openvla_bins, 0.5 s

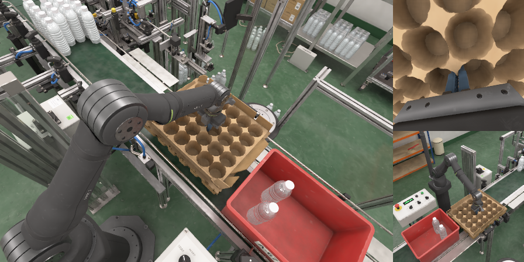R 51 -16 899, -9 51 85, 72 63 -30, 4. Camera 846, 9 -51 -85

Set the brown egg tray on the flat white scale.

130 136 135 128 128 128 0
